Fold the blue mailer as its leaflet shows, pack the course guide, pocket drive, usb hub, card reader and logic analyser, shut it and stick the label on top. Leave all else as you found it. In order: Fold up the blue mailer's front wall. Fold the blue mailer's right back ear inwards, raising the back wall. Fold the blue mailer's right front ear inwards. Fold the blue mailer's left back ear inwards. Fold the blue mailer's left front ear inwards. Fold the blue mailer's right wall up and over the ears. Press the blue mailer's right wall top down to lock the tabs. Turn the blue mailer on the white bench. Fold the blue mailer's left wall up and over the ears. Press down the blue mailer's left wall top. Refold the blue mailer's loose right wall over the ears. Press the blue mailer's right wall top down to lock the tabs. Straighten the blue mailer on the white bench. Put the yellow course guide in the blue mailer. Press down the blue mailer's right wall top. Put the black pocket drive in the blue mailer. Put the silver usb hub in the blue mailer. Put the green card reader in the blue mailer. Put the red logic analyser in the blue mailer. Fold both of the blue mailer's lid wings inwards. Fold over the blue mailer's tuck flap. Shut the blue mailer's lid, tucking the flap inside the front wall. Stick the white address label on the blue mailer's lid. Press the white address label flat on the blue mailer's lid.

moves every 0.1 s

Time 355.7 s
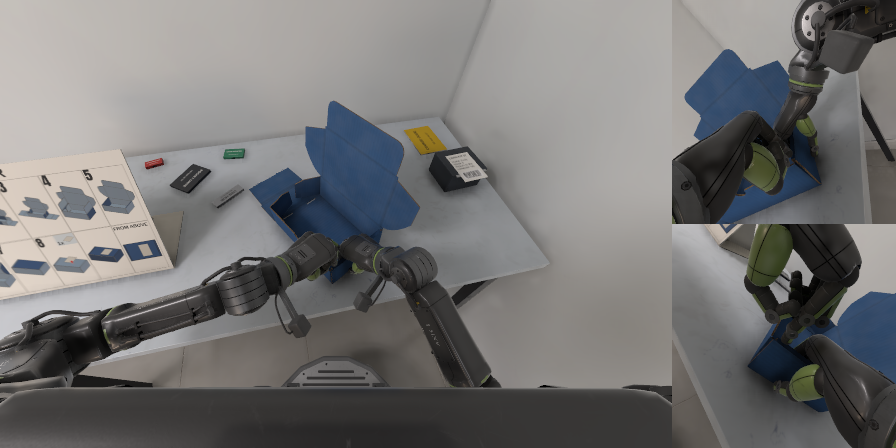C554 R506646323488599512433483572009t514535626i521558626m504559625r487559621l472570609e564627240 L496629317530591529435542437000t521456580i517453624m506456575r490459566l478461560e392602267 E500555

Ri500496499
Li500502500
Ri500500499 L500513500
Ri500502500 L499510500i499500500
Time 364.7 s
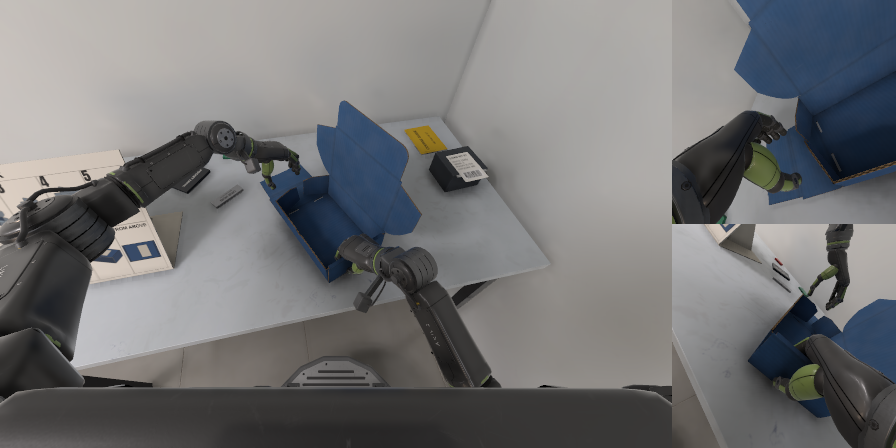C554 R506646323488599512433483572003t518539625i524559625m505556625r487554621l473555609e564626238 L461631382508600505426509434062t515489625i521412626m504412625r487410622l472408608e402575300 E500555

L502521498i500499500
L501506498t500508500i500497500
Rt501541476i493477489 L500499499
hold
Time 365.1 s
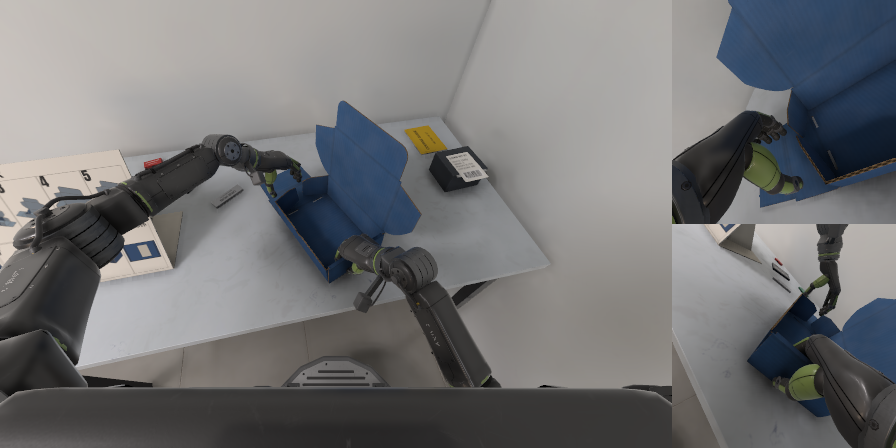C554 R506646323488599512433483572003t518539625i525558625m505556625r487555621l473555609e564626238 L461637382507600506426509434069t515495625i521411626m504411625r487410622l472408608e403578300 E500555

Rt501540477r501494498l502498499 L502499499500501500500
Rr501495498l500499500 L508499501500503500500
L515499502500506500500
L519498503500508500500
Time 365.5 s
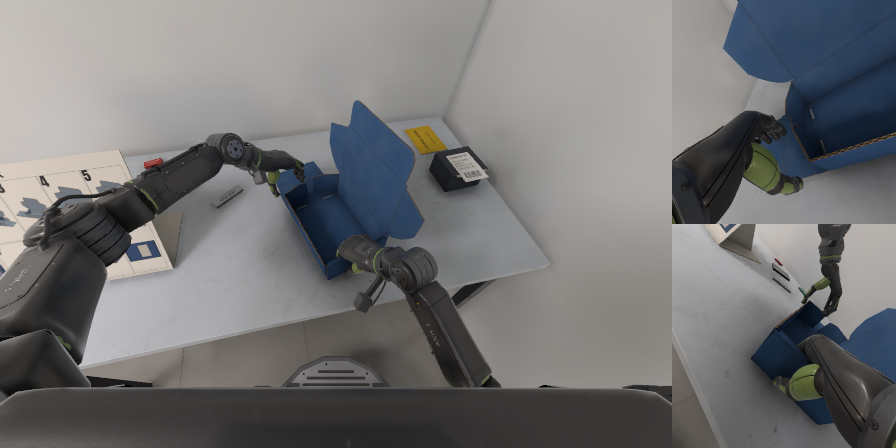C554 R506646323488599512433483572003t517540624i520559626m504556625r488553621l473554609e564626239 L464637383508600506423509437069t515496625i521411626m504411625r487410622l472408608e406579301 E500555

Rt500539478 L518498501500508500500
R501499499 L516497493
L515497485
L513498481e491497496
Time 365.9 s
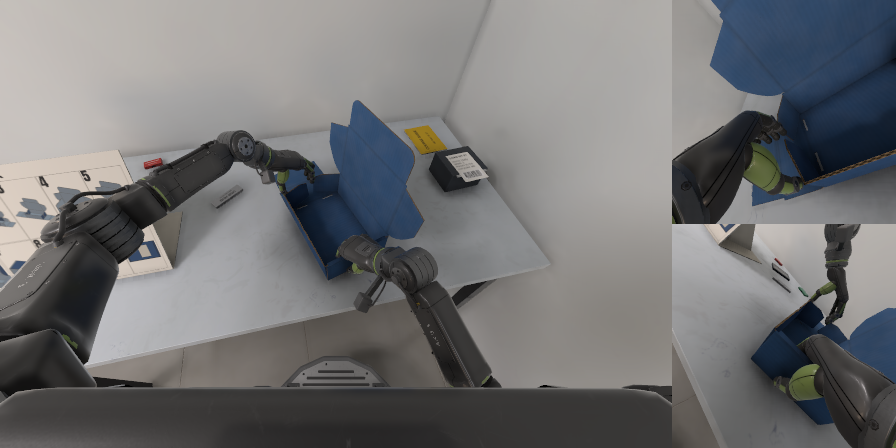C554 R506646323488599512433483572003t517540624i520560626m504556625r488553621l473554609e564626238 L471636381508600505419509443069t515496625i521411626m504411625r487410622l472408608e408579302 E500555

L514499480
L515500480
L517502479t506500500
L513501483t506500500
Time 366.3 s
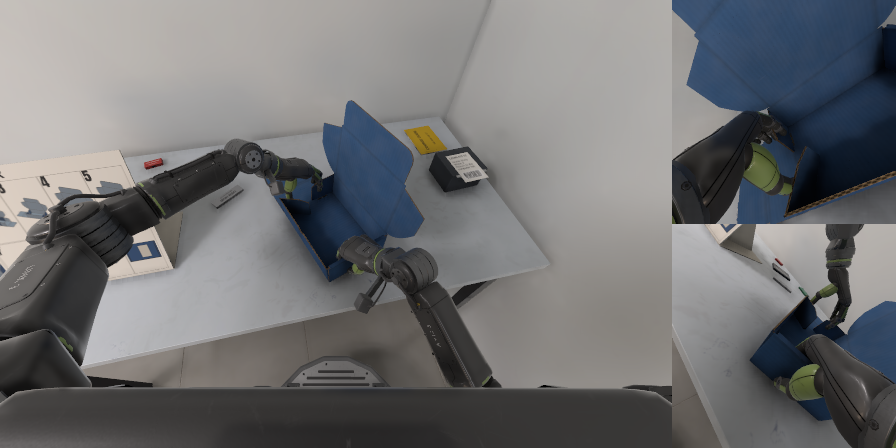C554 R506646322488599512433483572003t516540625i520559625m504556625r487554621l473554609e564626238 L477637373508600505418509443069t513495624i521411626m504411625r487410622l472408608e406579301 E500555

L508499489500500500500
L506499491t503501500m501499500
Rt500539478l500499500 L506499491
L504499493
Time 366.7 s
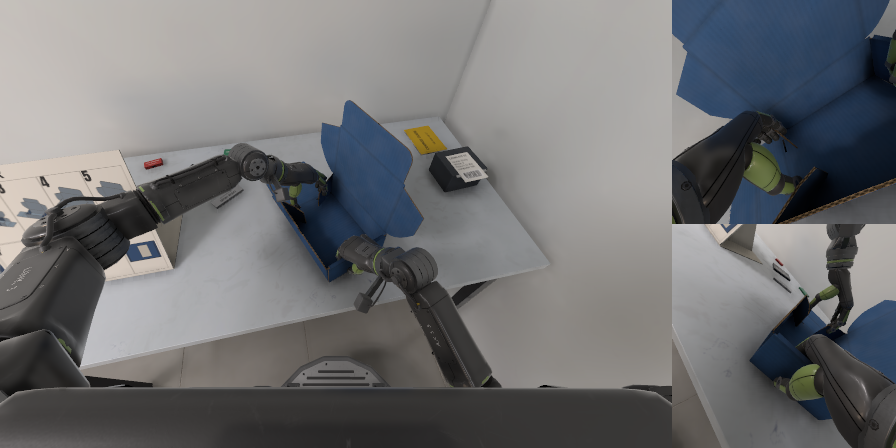C554 R506646322488599512433483572003t516540625i520558625m504556625r487554621l473554609e564626238 L480637369508600505419510443070t516495624i522409625m502411625r487410622l472408608e405579300 E500555

Li499503500
L501500497t500501500m503499500
Lt500502500
Li498504500m504499500
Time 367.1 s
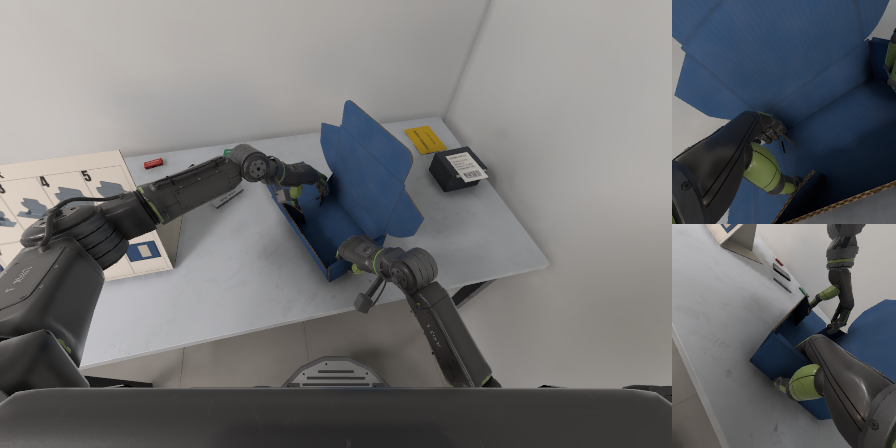C554 R506646322488599512432483572003t516539625i520558625m504556625r487554621l473554609e564626238 L480636369508600505419510442071t516496624i522408625m502411625r487410622l472408608e404579300 E500555

Lt500501500i498505500
Rt499539478l501500500 Li500496500
Li500497501
Li499499501
Lt500501500i498501501
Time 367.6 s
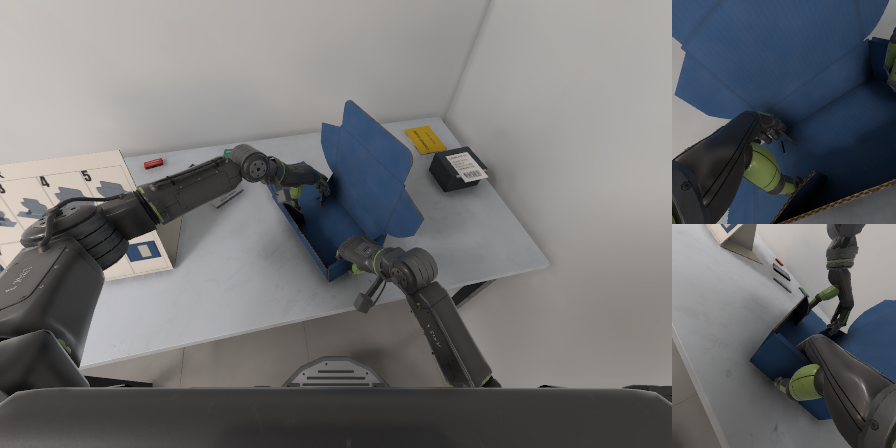C554 R506646322488599512433483572003t516540625i520558625m504556625r487554621l473554609e564626238 L480637369508600505419509442074t516496624i523403626m504410625r487410622l472408608e404579300 E500555

Rt498539478m500491495l501499499 Li497501501
Li496501501
Li495500500m503499500
hold
hold
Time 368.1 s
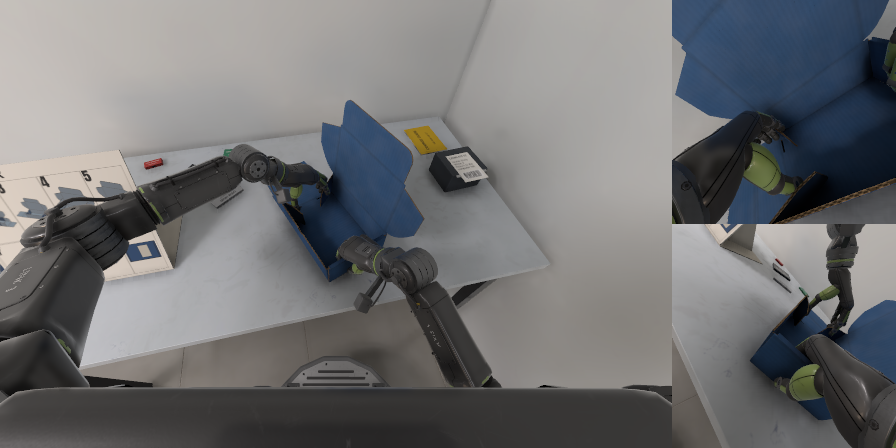C554 R506647322488599512433483572003t515540625i520559625m503556625r487554621l474554609e564626238 L480637369508600505419509442075t516496624i521400625m503411625r487410622l472408608e404579300 E500555

hold
hold
R501501500 L503500497500502501500
R501502501 L505500497500504501500
R501503500 L506500497500505500500
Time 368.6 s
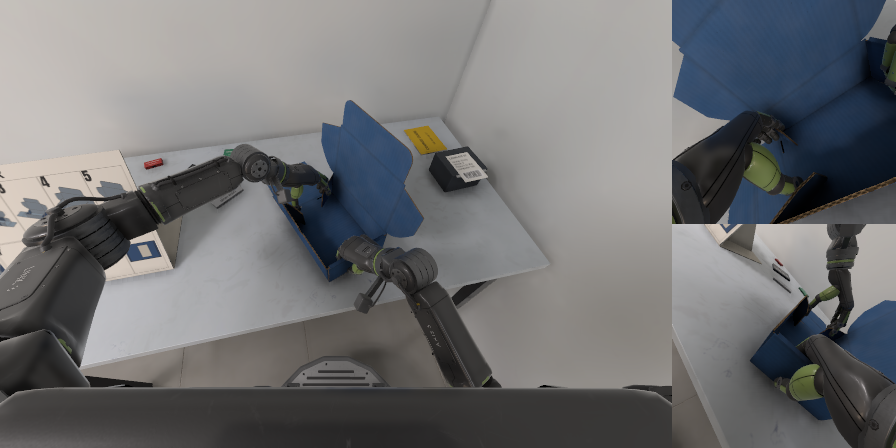C554 R506647323488599512433483572003t515540625i520558625m503556625r487554621l474554609e564626238 L481637369507600505418509444076t516496624i521399625m503411625r487410622l472408608e405579301 E500555

L506500497500505500500
L506501496500505500500i502495499
Rt498538479i500476488l499500500 L506500496500505500500i504496499
L506500496500505501500i504497499
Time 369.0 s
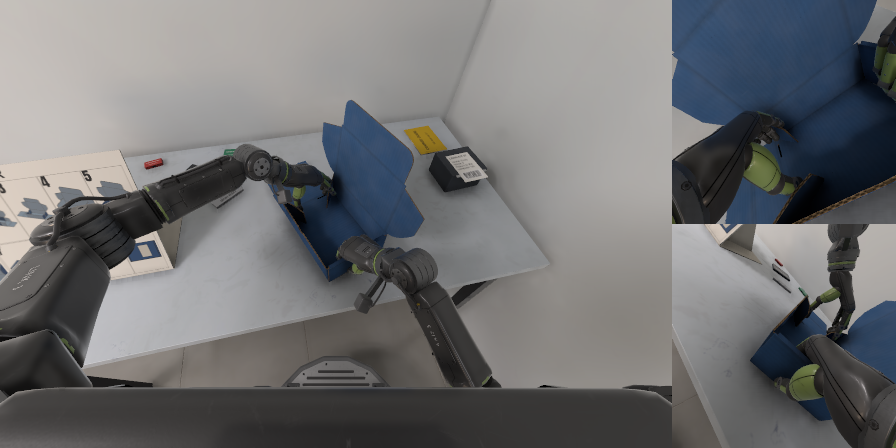C554 R506647323488598512433483572003t515540625i520558625m503556624r487554621l473554609e564626238 L482637368508600505415510448079t516496624i524392623m504412625r487410622l472408608e406580301 E500555

L506500496500505501500i501499500m503497500
L505500497i497504502
Li494507503
hold
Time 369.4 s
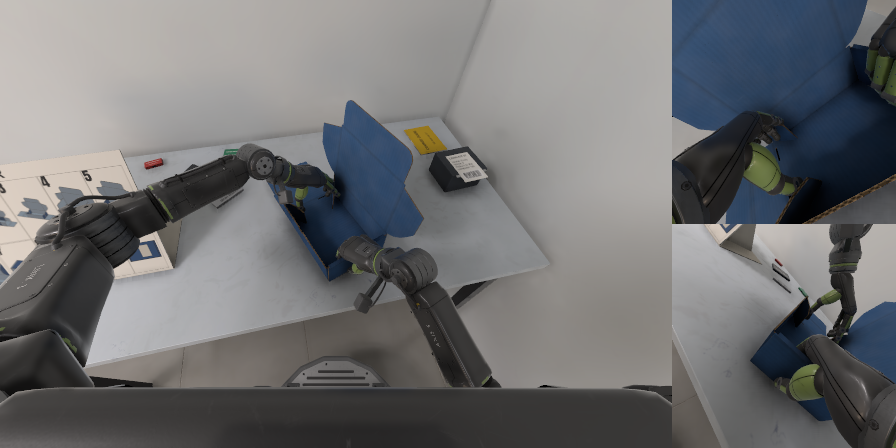C554 R505647323488598512433483572003t515540625i519559625m503556624r487554621l472554609e564627238 L484637368508600504413509451080t516496624i524390622m505413625r487410622l472408608e408580302 E500555

R501502500 Li497504502
Lt500499500i497503501
hold
Lt500501500i497505501
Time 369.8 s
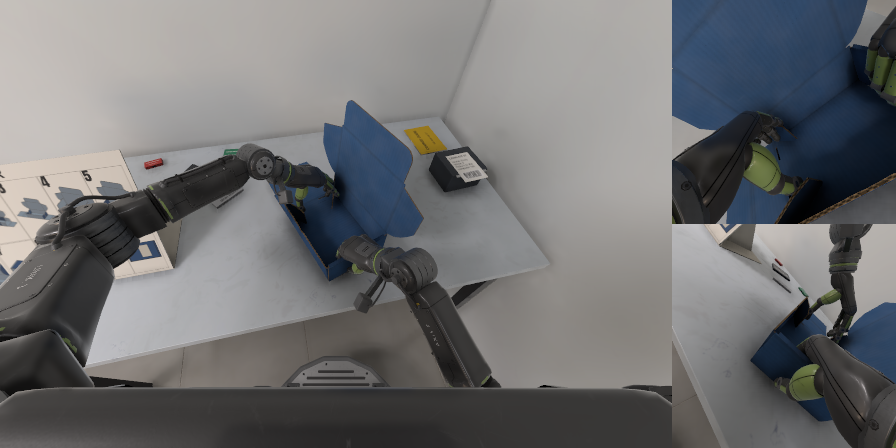C554 R506647323488599512433483572003t515540625i519559625m503556624r487554621l472554609e564627239 L484637368508600504413509451079t516495624i522390623m504413625r487410622l472408608e408580302 E500555

Li498506502
Rt497538479m502491496 Li498507502
L500499500
L498500502
